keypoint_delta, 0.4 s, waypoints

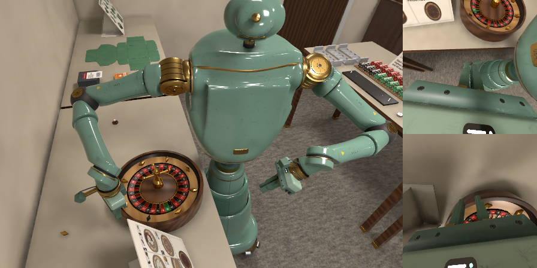R -271 798 454, -4 100 -4, -66 1 76, 25. L 235 732 515, -66 75 1, 3 0 100, 4. Base. Camera 1754, 2 68 73, 100 -3 0

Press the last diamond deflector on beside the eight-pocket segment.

R337536474499501502520501516 L500500500500500505500500496 B500500500
